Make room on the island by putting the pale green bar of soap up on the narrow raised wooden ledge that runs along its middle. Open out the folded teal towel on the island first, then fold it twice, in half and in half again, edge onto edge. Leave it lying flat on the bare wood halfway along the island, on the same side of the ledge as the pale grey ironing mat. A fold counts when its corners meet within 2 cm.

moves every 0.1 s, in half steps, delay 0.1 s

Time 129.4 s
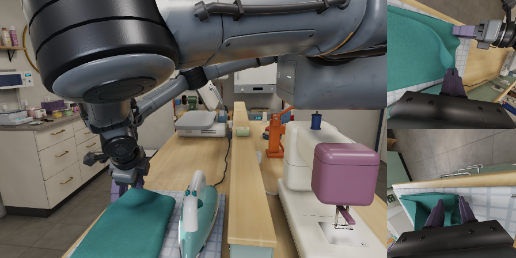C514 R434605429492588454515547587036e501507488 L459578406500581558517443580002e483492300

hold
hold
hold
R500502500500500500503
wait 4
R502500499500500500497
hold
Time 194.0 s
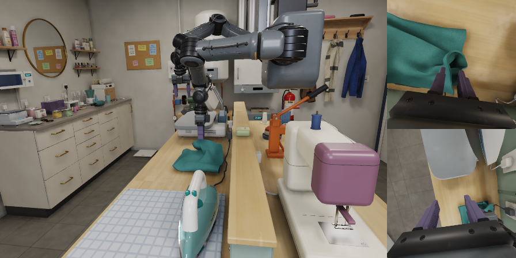C514 R484539593504597525599500483060e536443615 L507589553499600501517499599030e500486490

L469438439508500499500
L469442441506500500500
L474450452506500498500
L480462463506500498500
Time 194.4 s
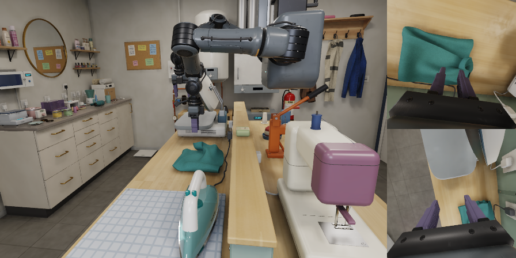C514 R484539593504597525599500483060e536443615 L499575540500600507517493598030e495477470

L489478479
hold
hold
hold
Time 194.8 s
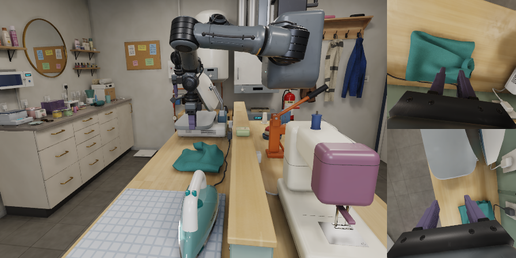C514 R484539593504597525599500483060e536443615 L497571536501600509517491598030e494473462

hold
hold
R503524486491500499494 L494508492502500499497e500498489
R506550472481500501487 L490518480504500498495
R509566464476500504500 L488522475506500500500
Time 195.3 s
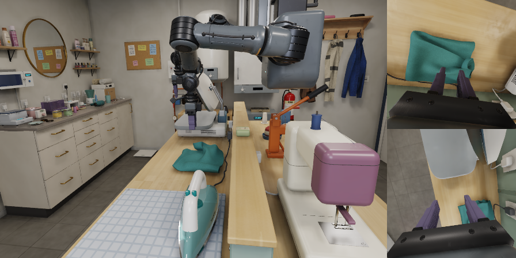C514 R484541592504597523599500483060e536444616 L497572536501600510517490598030e494473461

R510570461474500504480 L488524475506500500500
R510570461472500505500 L487524473506500500500
R510568461472500505489e505548539 L485524474508500499496
R509570459472500505500e505548533 L487524473507500497500
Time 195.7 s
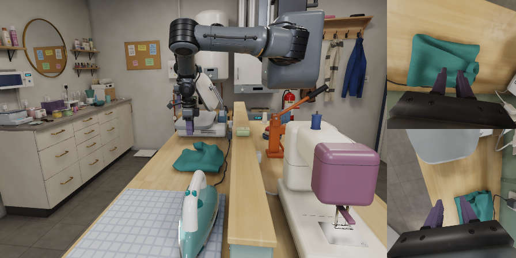C514 R486556583501600504599500483040e536455625 L494577530502599514517486598025e494477453

R509570459472500505493 L487524473506500498497
R510570461472500505500 L485524474506500500500
R510568461472500505493 L485524474506500500500
R509568459472500505500 L487524473506500500500
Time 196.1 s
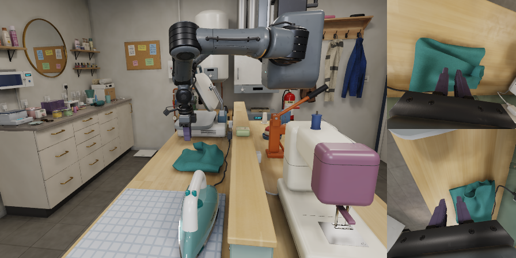C514 R488572574497598483599500483026e537466632 L491582524503598519517481597018e494481445

R508566462474500504495 L487524473506500500496
R508560467476500504500e506552515 L488522477506500500500
R508550471478500505500 L490516480506500498500
R504528483 L494510490
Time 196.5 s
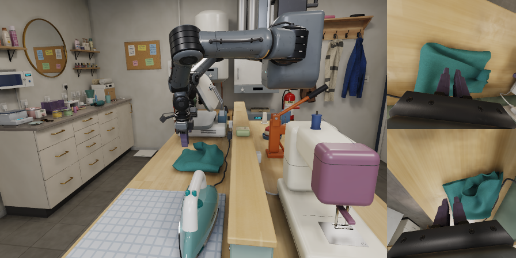C514 R490586566494593464599499483014e538480636 L488588518504597524517476596014e496484438

R500508496496500502500
L498500501
hold
R501504497500500500495 L501502502500500500495
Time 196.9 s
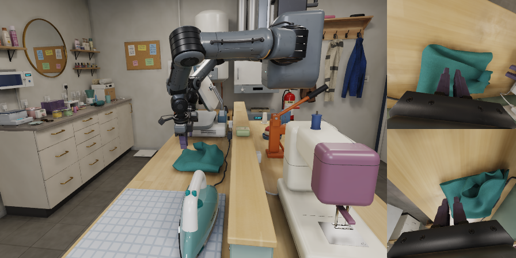C514 R490590564493591459599500483014e539483637 L487589517505597525516475595014e496485436

R500524489504500498500 L507520512496500502500
R500544478510500498493 L515542522491500504493
R502558473510500498500 L519556525490500502500
R500562474508500499500 L514560524490500502500e493532557
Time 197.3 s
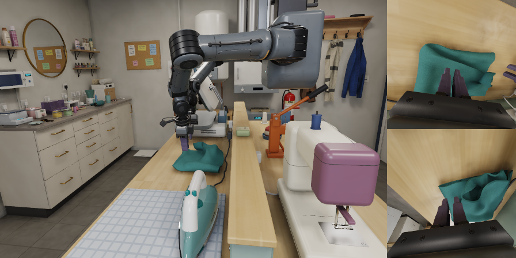C514 R490595561494592462599500483014e535486633 L488593519504598522517478596004e495488441

R499552483506500500500 L509552516e496524543
R499536492e487520479 L503542507
R498530496e492514486 L501534502
R499526498 L501530502
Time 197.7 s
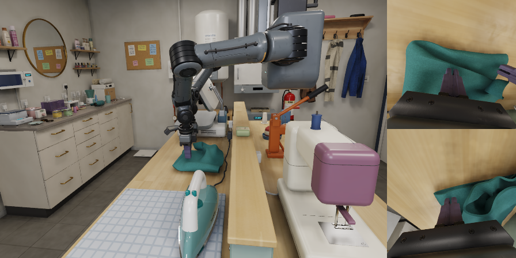C514 R490606557495594466599500483004e530493627 L491605523503598517517483597004e494494450

R502516499 L501518502
L503508501
R502504499 L503506501
hold
hold
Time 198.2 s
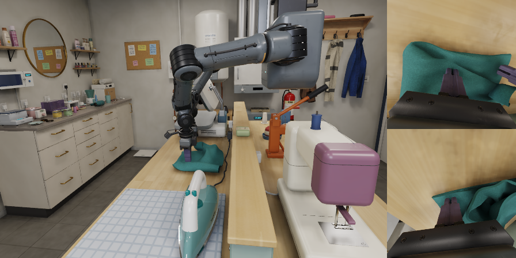C514 R490609557494594466599500483004e530494625 L490608523503598517517483597004e495496451

L502504499
L500502496
R502504499 L498502486
L495504476
L492504469
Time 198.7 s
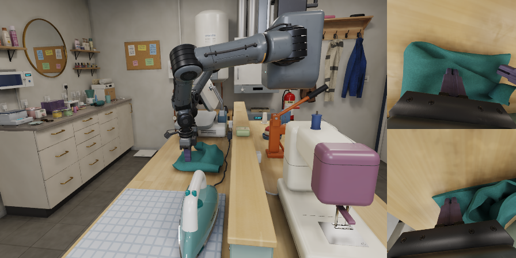C514 R490609557494594466599500483004e530495625 L490608523503598518517482597003e495496450

L490504465
L492504464
L492504464
L491504467
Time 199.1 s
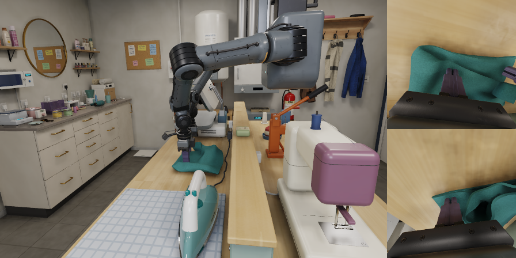C514 R490609557494594466599500483004e530495625 L488608517503598518517482597003e495495445

L492504469
hold
hold
hold
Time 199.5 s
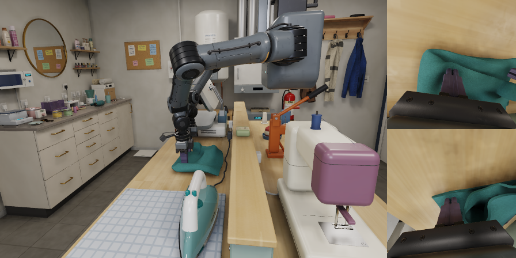C514 R490609557494594466599500483004e530495625 L487608512503598518517482597003e496495441

L499504492
hold
L497504486
L495504478
L493504473
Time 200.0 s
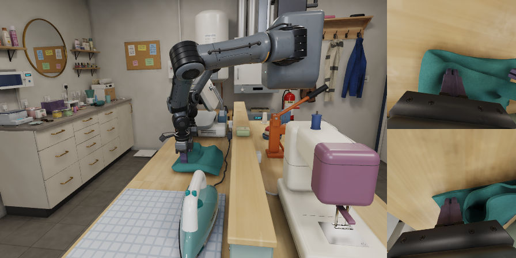C514 R490609557494594466599500483004e530495625 L486608511503598518517482597003e496495441

L492504471
L490502471
L490502471
L494504479
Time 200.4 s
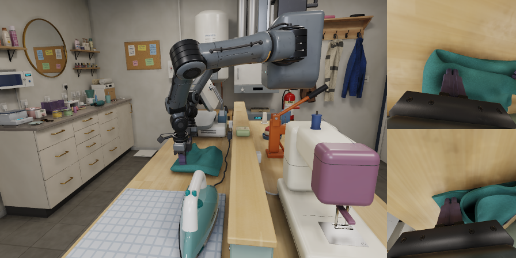C514 R490609557494594466599500483004e530495625 L485608507503598518517482597003e496494437

hold
hold
hold
R494486507
R488466513502500499515
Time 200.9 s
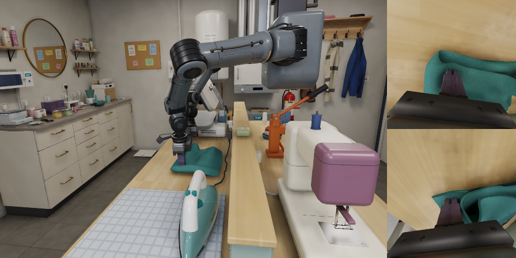C514 R490609557494594466599500483004e530495625 L484608506503598518517481597003e497494436

R485452521
R484448524500500500530
R485448528
R486448525500500500540e511460517 Le500500500
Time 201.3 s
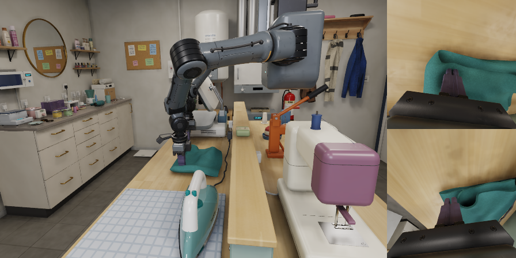C514 R487600561494594466599500483005e532489629 L484608505503598518517482597003e497494436

R488454522
R491464519
R496480510
hold
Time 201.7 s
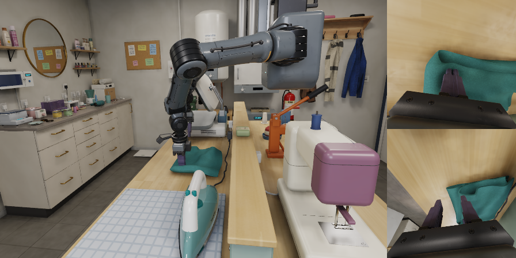C514 R485590566494594466599500483045e534482632 L484608505503598518517482597003e497494436

hold
hold
R509512485508500499497
R520524470516500498494
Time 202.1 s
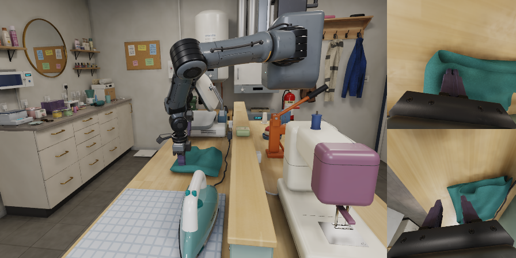C514 R484589567494594466599500483045e534481632 L484608505503598518517482597003e497494436

R526534459520500496500
R528538458520502496500
R521538468514500498500
R510536483508500499500
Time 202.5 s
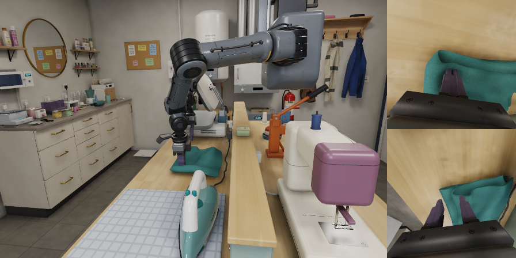C514 R489596559497598480598500482039e527483622 L484608505503598518517482597004e497494436

R504532494
R502528495
R503526497
R502524495
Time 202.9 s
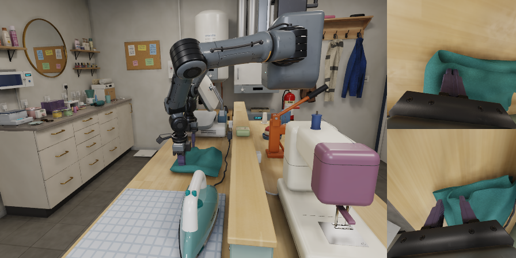C514 R491603556497599483598500482039e524488617 L484608505503598518517482597004e497494436

R501514497
hold
R500500500
hold
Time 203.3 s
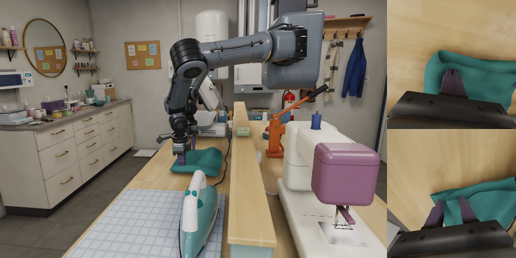C514 R491606556497599483598500482039e524491617 L484608505503598518517482597004e497494436

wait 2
R498500501500500500490
R496500502500500500490
R492500501500500500490
R489500500
R486500502
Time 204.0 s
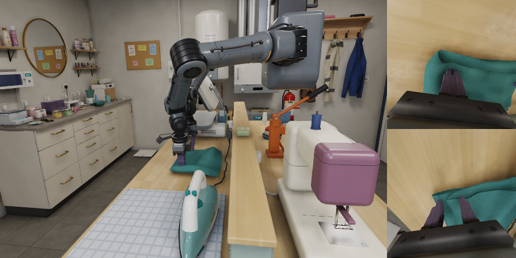C514 R489606556497599483598500482029e524491616 L484608505503598518517482597004e497494436

R484500502500500500490
R488500503500500500472
hold
R498500501
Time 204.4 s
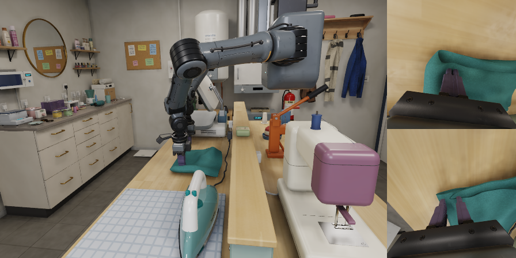C514 R487606557497599483598500482018e524491615 L484608505503598518517482597004e497494436

hold
hold
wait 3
R499492498500500500510
R500484500500500500525
